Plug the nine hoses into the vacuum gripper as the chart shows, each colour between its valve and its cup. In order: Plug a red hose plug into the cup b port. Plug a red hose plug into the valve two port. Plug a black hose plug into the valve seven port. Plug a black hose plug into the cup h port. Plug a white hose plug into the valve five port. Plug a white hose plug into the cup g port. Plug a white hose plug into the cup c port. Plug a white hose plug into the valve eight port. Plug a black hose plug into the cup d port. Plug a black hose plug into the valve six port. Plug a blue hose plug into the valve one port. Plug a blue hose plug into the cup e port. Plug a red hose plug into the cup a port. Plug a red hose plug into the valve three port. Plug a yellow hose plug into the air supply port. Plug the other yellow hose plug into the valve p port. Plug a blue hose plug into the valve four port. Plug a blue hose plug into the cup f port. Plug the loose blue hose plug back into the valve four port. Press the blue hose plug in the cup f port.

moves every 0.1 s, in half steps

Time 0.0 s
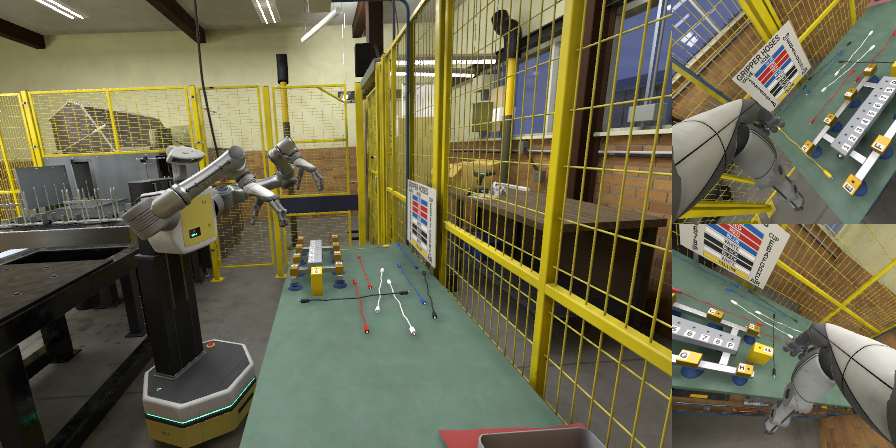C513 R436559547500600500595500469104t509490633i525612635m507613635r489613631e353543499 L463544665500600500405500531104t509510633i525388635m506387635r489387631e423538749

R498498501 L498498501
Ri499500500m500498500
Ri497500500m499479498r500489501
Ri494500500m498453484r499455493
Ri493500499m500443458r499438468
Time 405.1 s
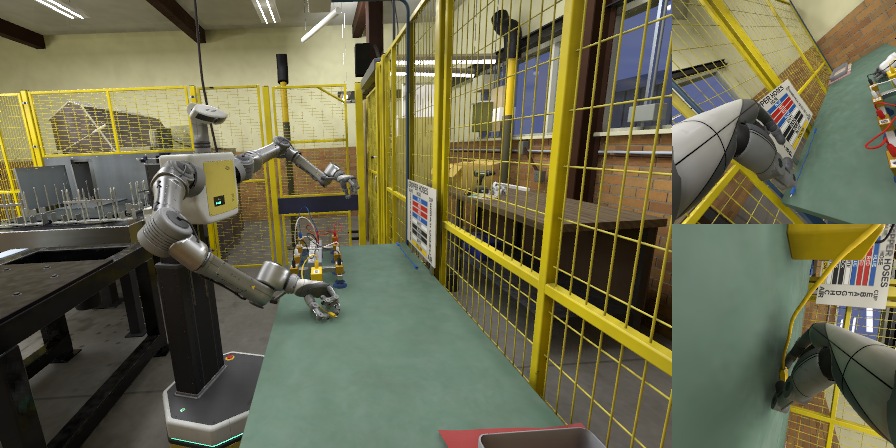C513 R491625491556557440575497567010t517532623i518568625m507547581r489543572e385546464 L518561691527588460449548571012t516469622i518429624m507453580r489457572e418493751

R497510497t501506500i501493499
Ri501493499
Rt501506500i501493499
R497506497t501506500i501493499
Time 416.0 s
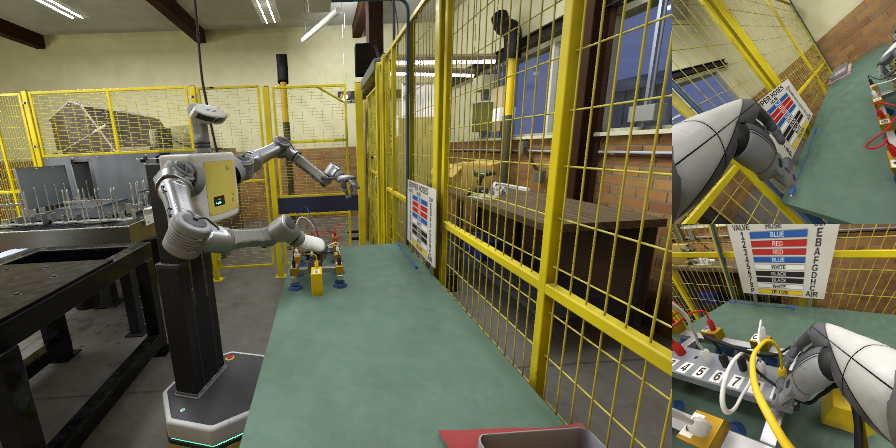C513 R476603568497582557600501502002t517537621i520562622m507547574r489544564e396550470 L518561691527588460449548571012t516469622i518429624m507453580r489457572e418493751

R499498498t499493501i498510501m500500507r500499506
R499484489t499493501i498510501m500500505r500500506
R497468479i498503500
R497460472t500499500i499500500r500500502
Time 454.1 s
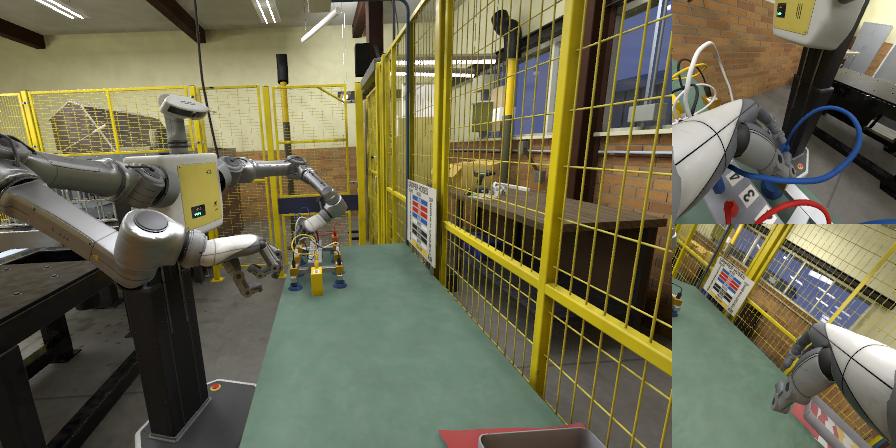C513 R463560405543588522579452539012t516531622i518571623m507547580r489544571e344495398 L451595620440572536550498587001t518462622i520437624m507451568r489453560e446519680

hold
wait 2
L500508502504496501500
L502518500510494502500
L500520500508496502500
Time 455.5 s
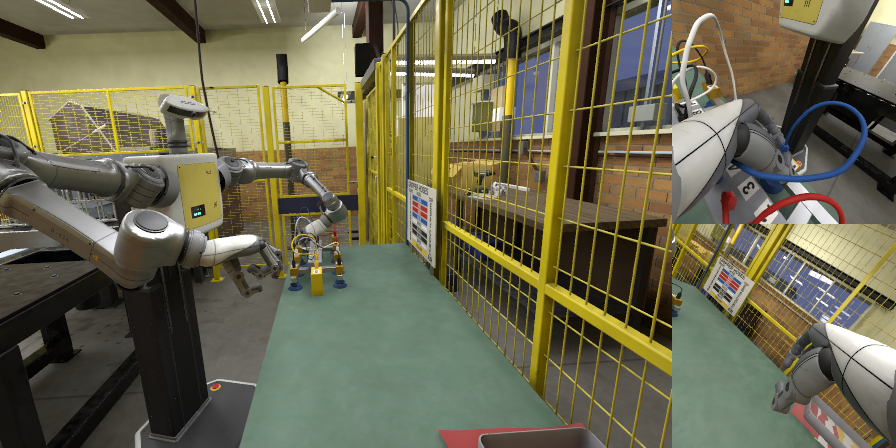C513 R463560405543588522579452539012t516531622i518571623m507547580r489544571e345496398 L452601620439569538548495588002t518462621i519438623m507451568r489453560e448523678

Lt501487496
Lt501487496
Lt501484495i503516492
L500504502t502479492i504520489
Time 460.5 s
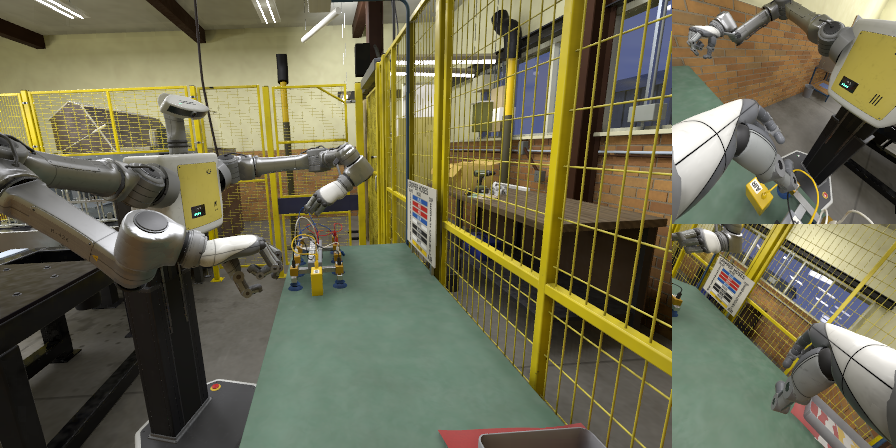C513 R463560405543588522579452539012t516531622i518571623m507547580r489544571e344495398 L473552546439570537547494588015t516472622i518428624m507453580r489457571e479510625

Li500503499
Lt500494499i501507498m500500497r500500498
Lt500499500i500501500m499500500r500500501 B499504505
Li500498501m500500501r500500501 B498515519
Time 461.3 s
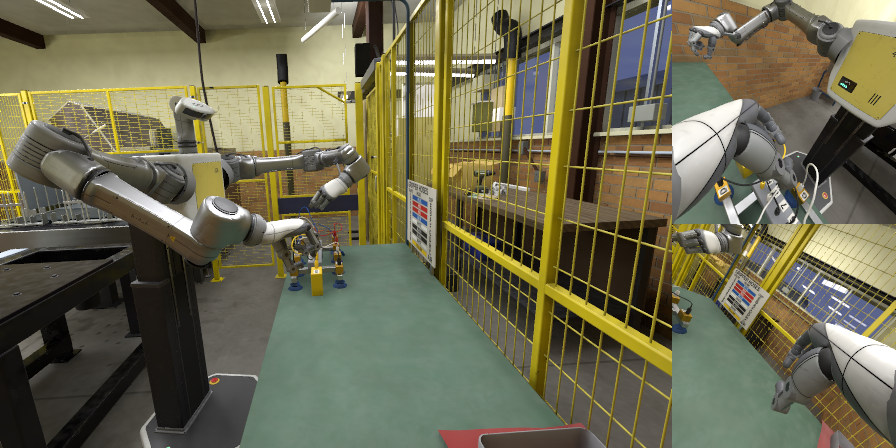C513 R480559434540588526573452548012t516531622i518571623m507547580r489544571e363495412 L474552575435570529537495593012t516470622i518430624m507453580r489457571e470510653

hold
hold
hold
hold
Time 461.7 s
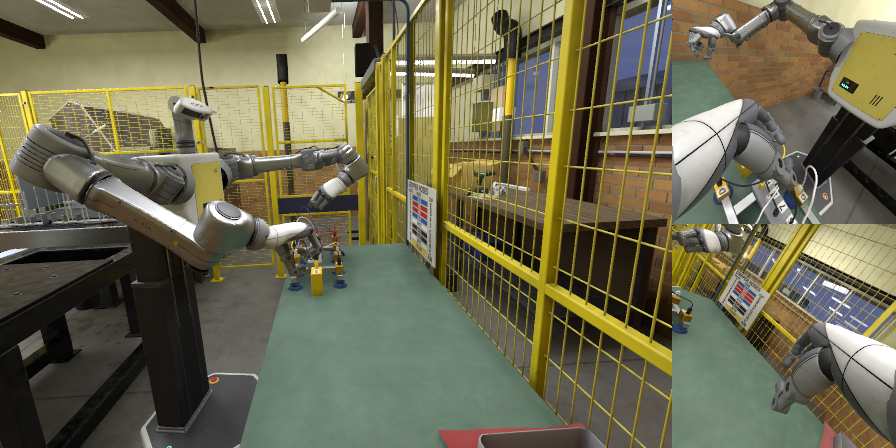C513 R481561434540588528573452549012t516531622i518571623m507547580r489544571e365495414 L473551575434569529536494593012t516470622i518430624m507453580r489457571e469510655

hold
hold
L497498505500500500500
hold
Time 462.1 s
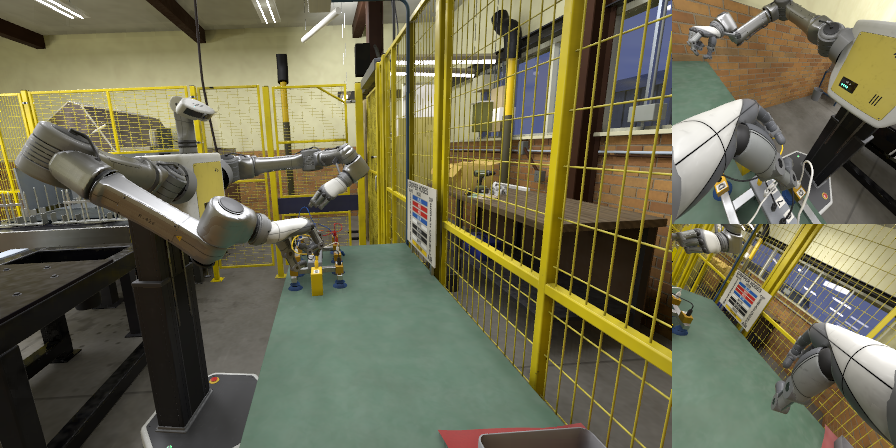C513 R482560437540588527573452549012t516531622i518571623m507547580r489544571e365495414 L474552578434570529535495593012t516470622i518430624m507453580r489457571e469510656

hold
hold
L517506531497492495500
L536512561495484488500
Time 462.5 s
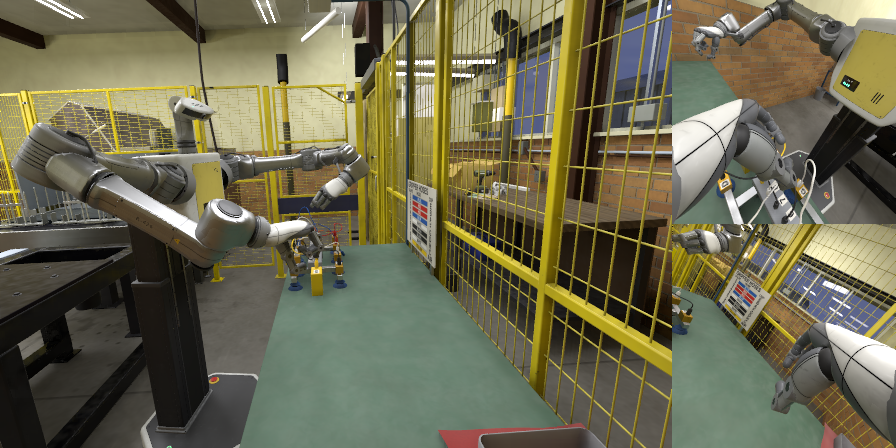C513 R482561435540588527573452549012t516531622i518571623m507547580r489544571e365495414 L476553579435571526532495595012t516470622i518429624m507453580r489457571e468510658

L549516583492478482500
L555518591495476480500e469494566
L559518591497476479500
L559518591500476477500
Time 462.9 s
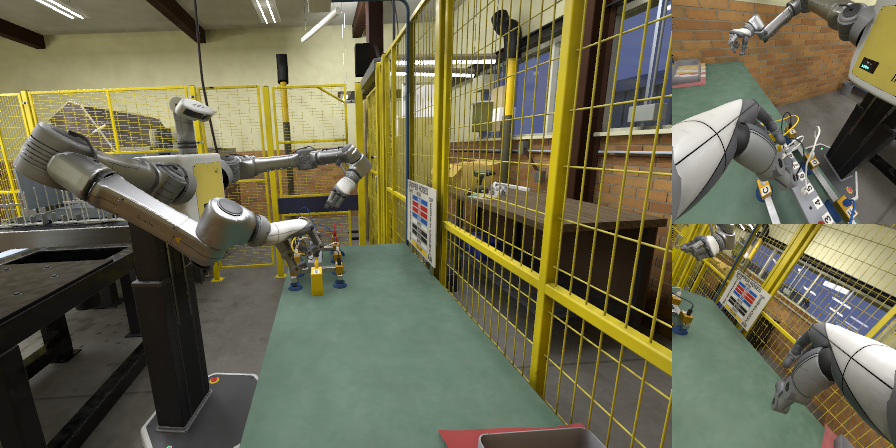C513 R481560436540588527573452549012t516531622i518571623m507547580r489544571e365496414 L487556595441579514517495598012t516470622i518429624m507453580r489457571e461509672

L557522591502476478500
L555526591504478478500e468498545
L554532588506478477500e474496537
L554538586508480477500e478502529
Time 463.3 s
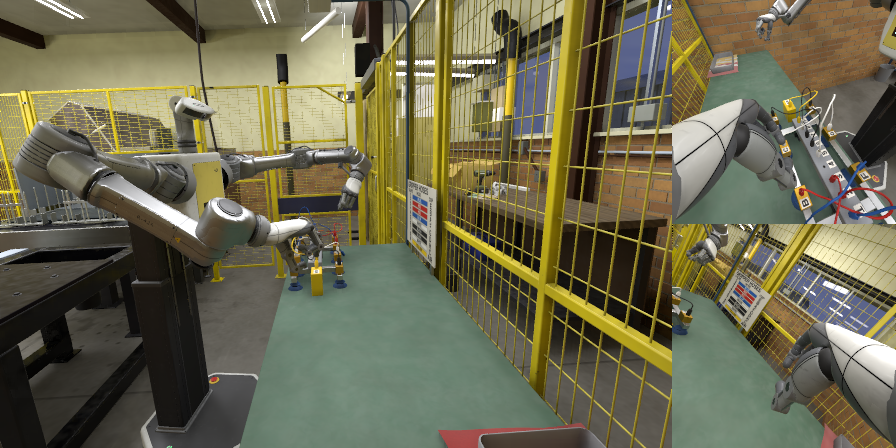C513 R481560436540588527573452549012t516531622i518571623m507547580r489544571e365495414 L501563615454589507496491600012t516470622i518429624m507453580r489457571e454509683

L551552581512482478500e484508521
L548560572513484481500
L542572562512488485500
L536584555510492486500
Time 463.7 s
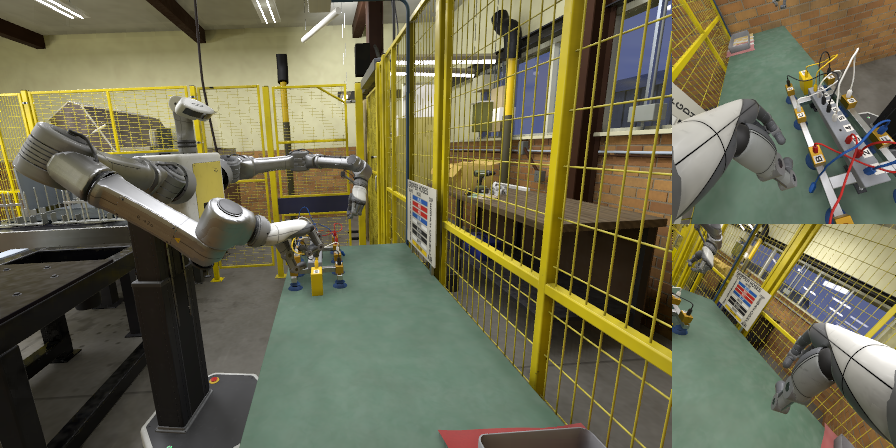C513 R481560436540588527573452549012t516531622i518571623m507547580r489544571e365495414 L512577630464593510485484597012t516470622i518429624m507453580r489457571e451512687

L528596542507494487500
L520602534506494491500
L514602526506496493500e512548485
L513596520505498495500e514546477
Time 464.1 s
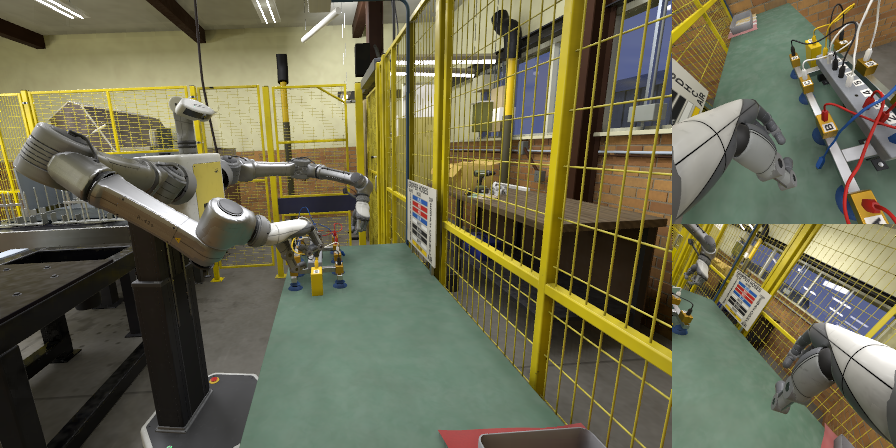C513 R482560436540588527573452549012t516531622i518571623m507547580r489544571e365495414 L516596637468594512480481596012t516470622i518429624m507453580r489457571e452521686

L511578515503498495500e511540480
L507560512
L500536508
L499510504502500499500
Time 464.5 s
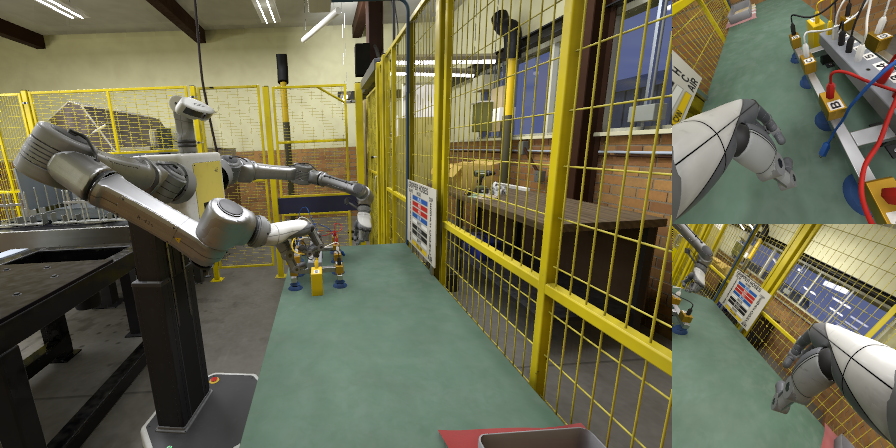C513 R482560436540588527573452549012t516531622i518571623m507547580r489544571e365495414 L518609640469594513479480596012t516470622i518429624m507453580r489457571e453528683

hold
hold
L486510498504502493500
L472522497509502488500
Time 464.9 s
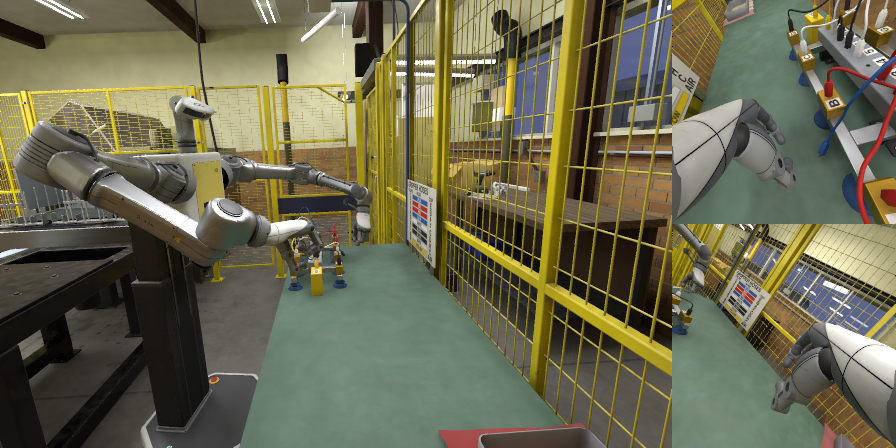C513 R482560435540588527573452549012t516531622i518571623m507547580r489544571e365495414 L517611639472595516479478595012t516470622i518429624m507453580r489457571e452528684

L460530496514504485500
L456532495517504484500
L456532495517504482500
L455530497515504483500
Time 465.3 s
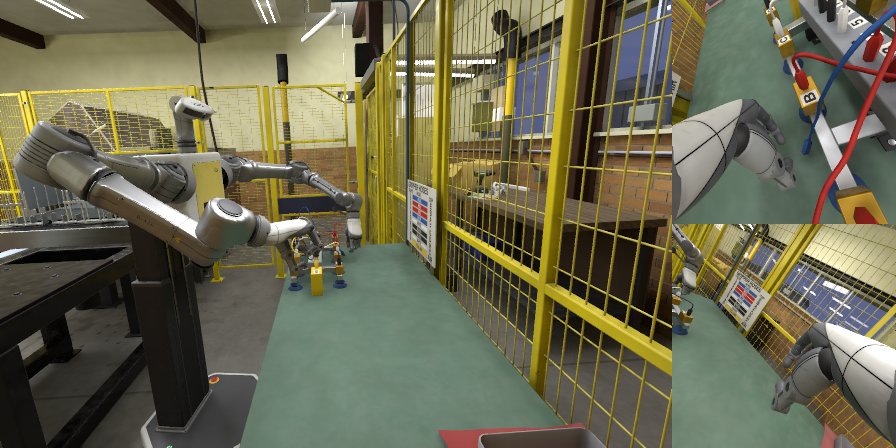C513 R481560436540588527573452549012t516531622i518571623m507547580r489544571e365495414 L509617639484595528478469592012t516470622i518429624m507453580r489457571e447526690

L458528495509504488500e488496514
L463524499504504493500
L471516501501502496500
L479510503
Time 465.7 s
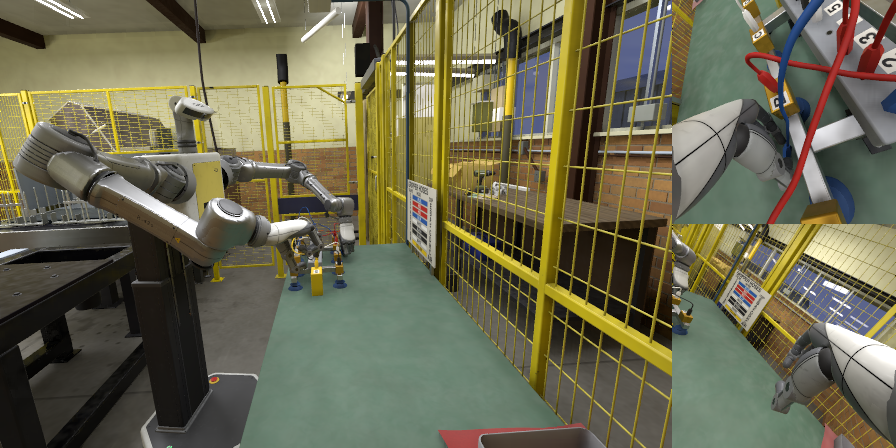C513 R482560436540588527573452549012t516531622i518571623m507547580r489544571e365495414 L502622638489594532478466592012t516470622i518429624m507453580r489457571e444525694

L489504501
L496500501
hold
Lt500497500i500503500
Lt501495500i500505500
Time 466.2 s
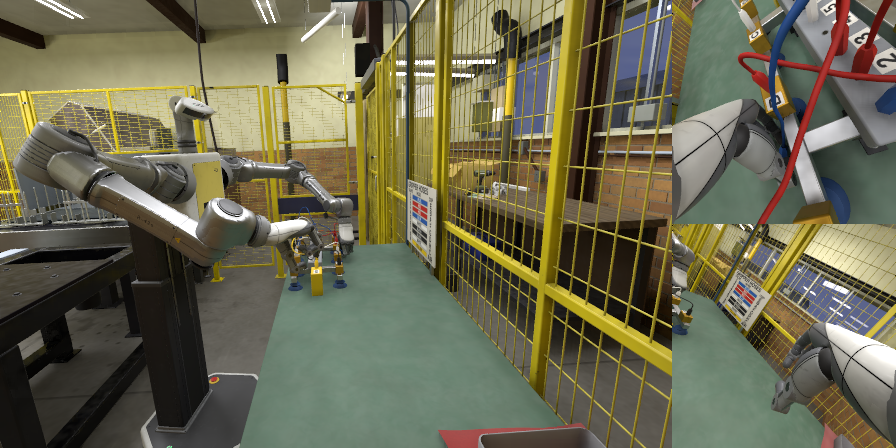C513 R482560436540588527573452549012t516531622i518571623m507547580r489544571e365495414 L502622638489594532478467592010t517468622i518431624m507453580r489457571e443526694

Li500505500
Lt501495500i501505500
Lt501496500i501505500
Lt501496500i501505500
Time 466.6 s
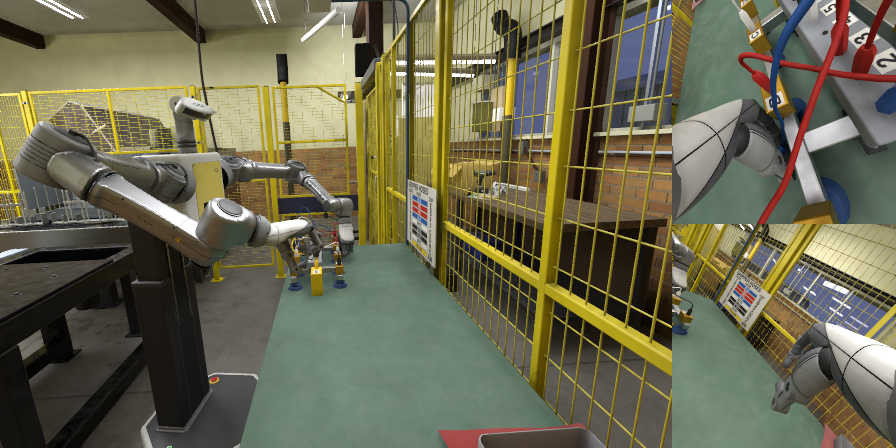C513 R482560436540588527573452549012t516531622i518571623m507547580r489544571e365495414 L502622638489594532478467592003t517464622i519436624m507453580r489457571e443526694

Lt500498499i500503498
Lt501493497i501507495m500500497r500500497
L498500501t501488495i502512493
Lt501487495i502512494m500500496r500500497
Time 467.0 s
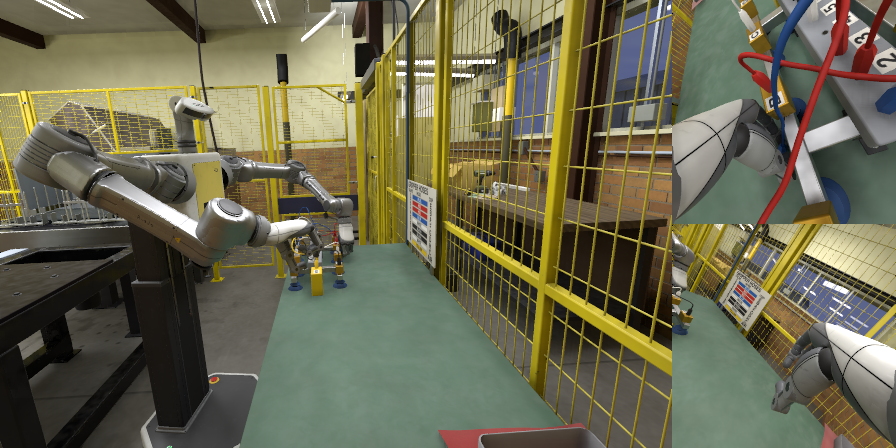C513 R482560436540588527573452549012t516531622i518571623m507547580r489544571e365495414 L502623638489594532479467592001t518462621i519438623m507453578r489457569e443526694

Lt501488496m500500497r500500497
Lt501488496m500500497r500500497
Lt501488496m500500497r500500497
Lt501488496m500500497r500499497
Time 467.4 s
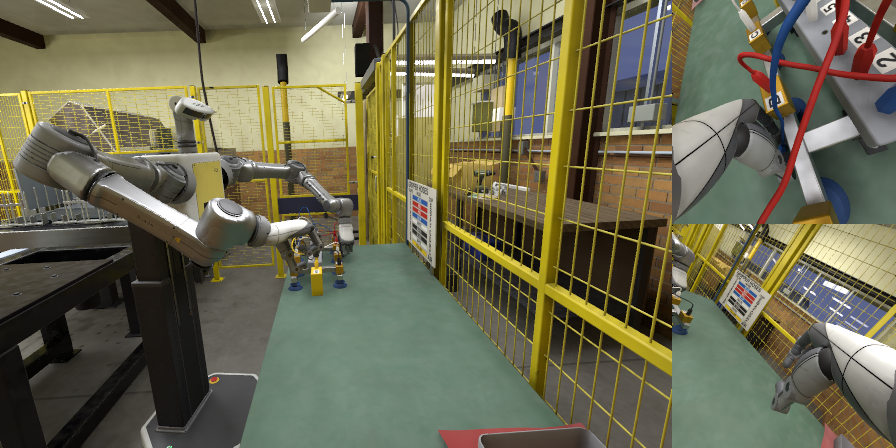C513 R482560436540588527573452549012t516531622i518571623m507547580r489544571e365495414 L501623638489594532479467592001t518462621i519438623m507453574r489457565e443526694

Lt501488496m500500497r500499497
Lt501488496m500500497r500499497
Lt501488496m500500497
L500494500t501488496m500499497r500499498
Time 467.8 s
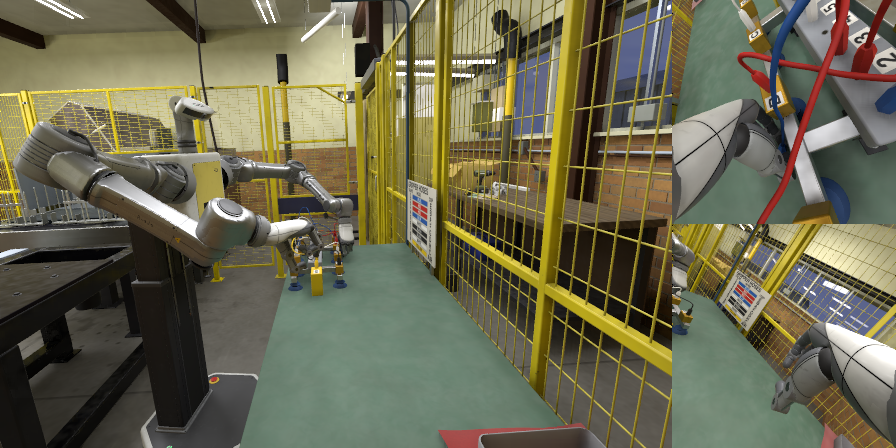C513 R482560436540588527573452549012t516531622i518571623m507547580r489544571e365495414 L501623638489594532479467592001t518462621i519438623m507453570r489455562e443526694

L502486500t501488496
L506476501t501488496m500499499r500498499
L510468502t501488496
L512460503t501488496
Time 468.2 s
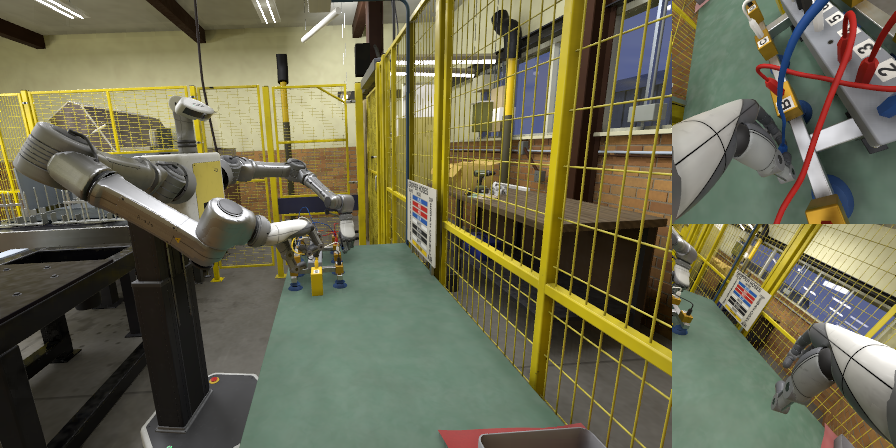C513 R482560436540588527573452549012t516531622i518571623m507547580r489544571e365495414 L503618638490594532479467592001t518462621i519438623m507452568r489453560e444524694

L510464502t501488496
Lt501488496
L500494502t501488496
Lt501488496
Lt501488496
Lt501488496
Lt501488496
Lt501488496
Lt501488496
Lt500488496
Lt500488496
Lt500488496
L500496502500498500500t500488496
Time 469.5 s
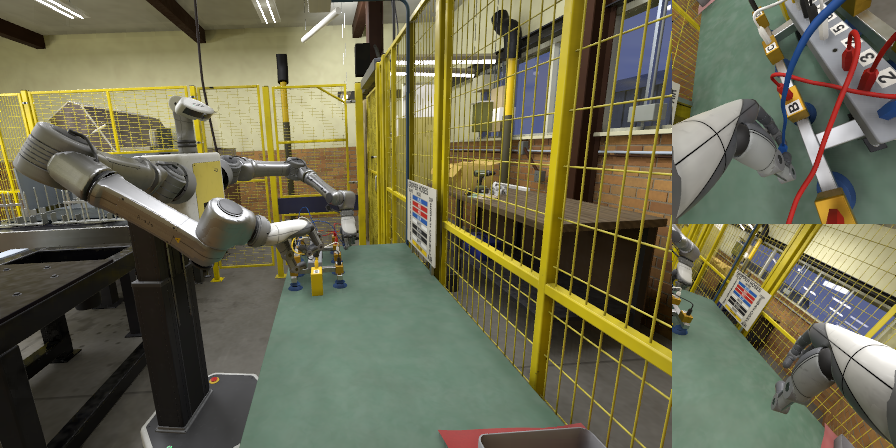C513 R482560436540588527573452549012t516531622i518571623m507547580r489544571e365495414 L505614639489594532479467592001t518462621i519438623m507452568r489453560e444522695

L504478499496492501500t500488496
L510456494491482502500t500488496
L513438491487474503500t500488496
L513428489485470502500t500488496i502511495
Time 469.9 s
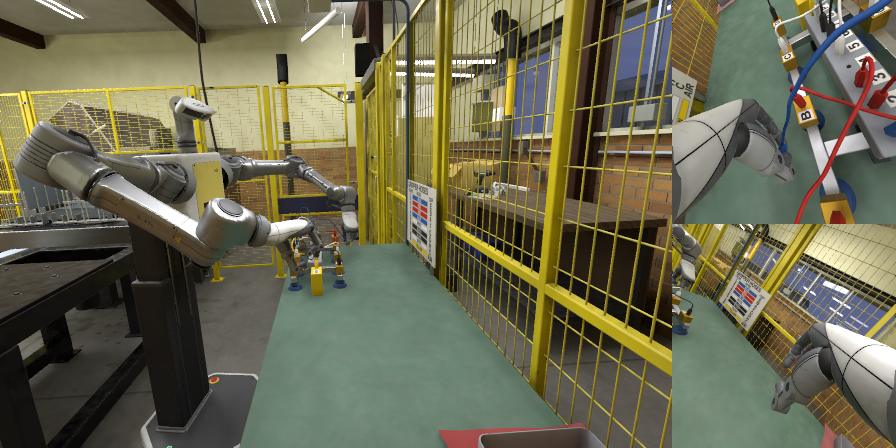C513 R482560436540588527573452549012t516531622i518571623m507547580r489544571e365495414 L506608637486595527471470591001t518462622i519438623m507452568r489453560e442519696

L514422487483468504500t500488496
L513422483480468505500t500488496e492470506
L503430480478468507500t500488496e490468508
L494436476478468507500t500488496e484478513
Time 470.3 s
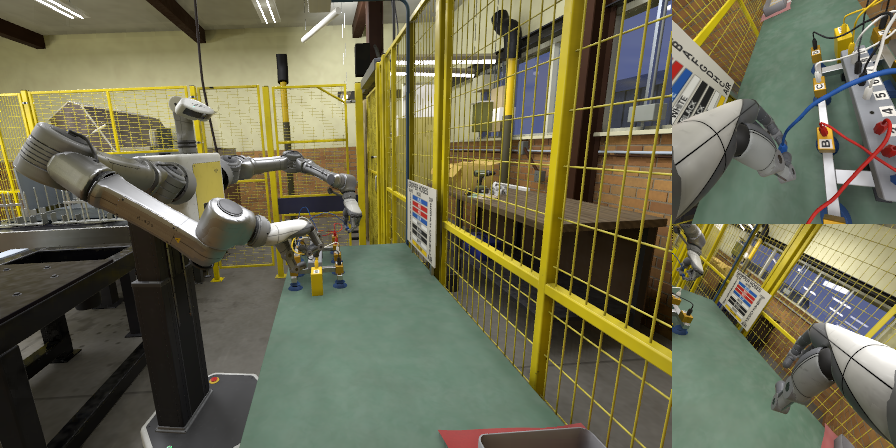C513 R482560436540588527573452549012t516531622i518571623m507547580r489544571e365496414 L509591632478597508449482584001t518462622i519437623m507452568r489453560e439512698

L481442470479468509500t500488496e480482515
L469450467477470511500t500488496e477482517
L458458462477472511500t500488496
L449464458476472512500t500488496
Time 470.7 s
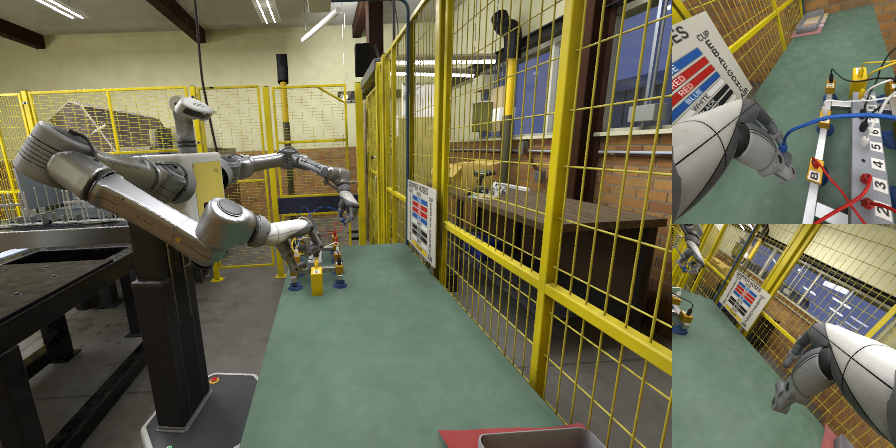C513 R481560436540588527573452549012t516531622i518571623m507547580r489544571e365495414 L504581626473596489434489574001t518462622i519437623m507452568r489453560e434507703

L435478455476472514500t500488495
L425494456476474514500t500488495
L416520466479480511500t500488496
L411542477483484510500t500488496
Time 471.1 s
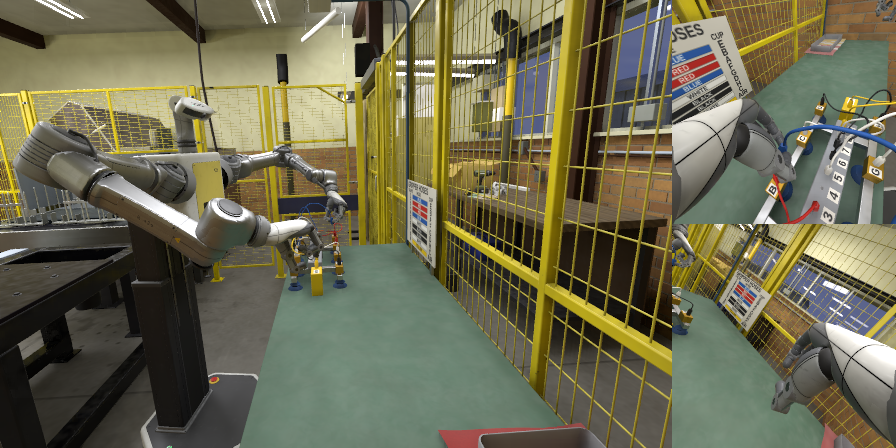C513 R481560435540588527573452549012t516531622i518571623m507547580r489544571e365495414 L488579614468589467421494561001t518462621i519437623m507452568r489453560e426506707

L415558486487490509500t500488496
L426566489490494506500t500488496
L452566494493496502500t500488496
L476558498t500488496e504530499
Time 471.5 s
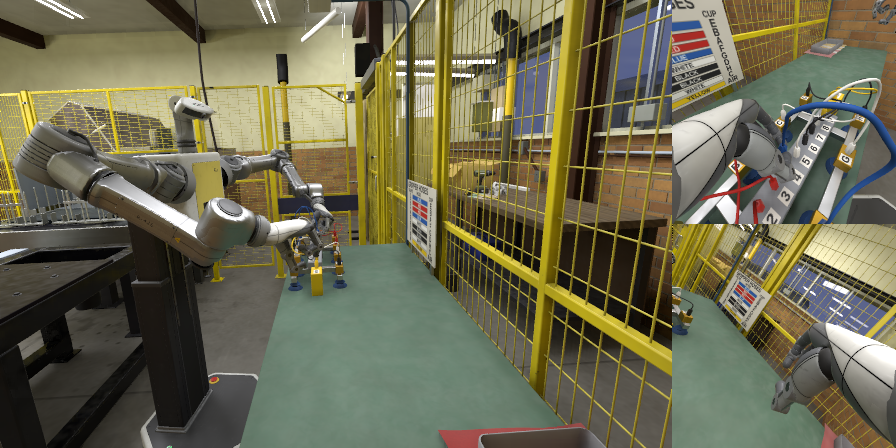C513 R481560436540588527573452549012t516531622i518571623m507547580r489544571e365495414 L474590612466585459418494557001t518462622i519437623m507452568r489453560e420512711

L490534499t500488495e507518498
L496512499t500488495
L498500501t500488496
Lt500488496
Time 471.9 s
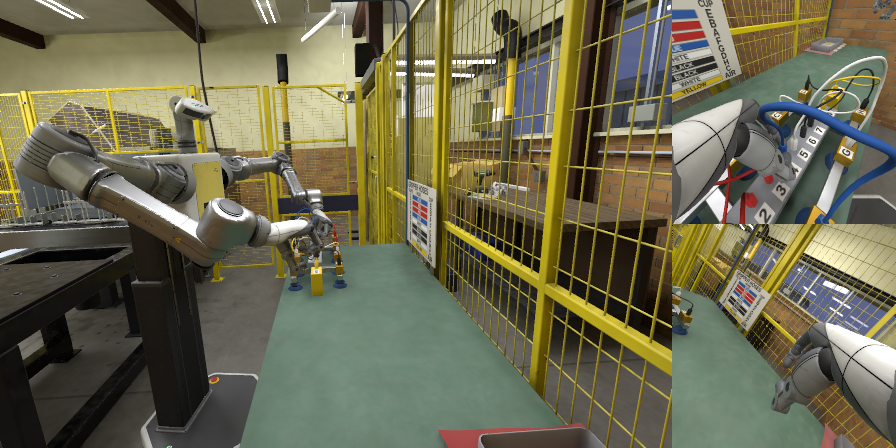C513 R482560436540588527573452549012t516531622i518571623m507547580r489544571e365495414 L473596611466584458418495556001t518462621i519437623m507452568r489453560e421515711

L498500501498500501500t500488496
L500508502493506502500t500488496
L502514500487510503500t500488496
L502514500t500488496
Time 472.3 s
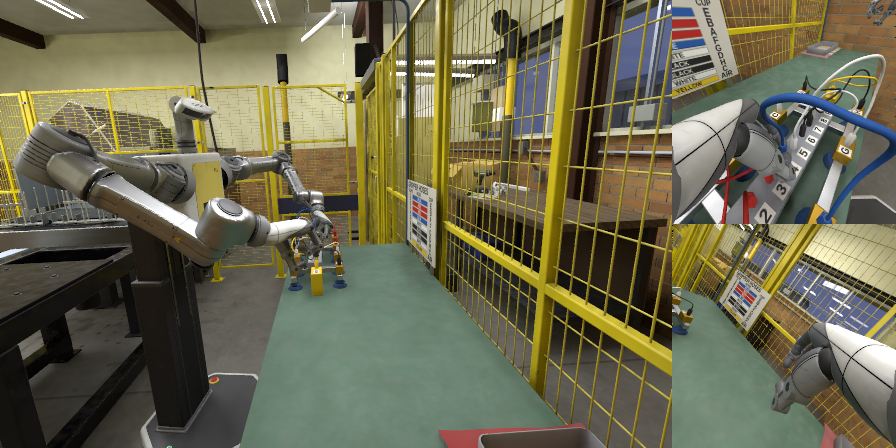C513 R481560436540588527573452549012t516531622i518571623m507547580r489544571e365495414 L473597611464583457419496559001t518462622i519437623m507452568r489453560e423514710

L500512500496502501500t500488495
L496512501t500488495
L498510501t500488496
L498508501t500488496
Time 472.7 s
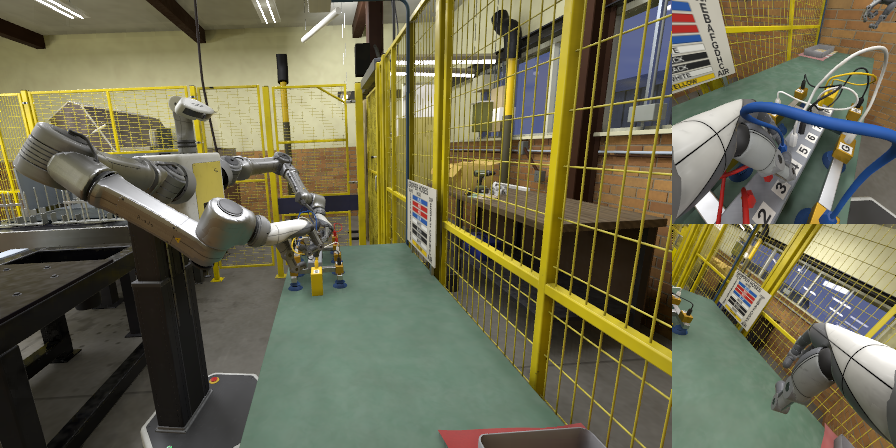C513 R481560436540588527573452549012t516531622i518571623m507547580r489544571e365495414 L473600611463581454420497560001t518462621i519437623m507452568r489453560e424515709

L498506500t500488496
Lt500488496
Lt500488496
L500502502t500488496
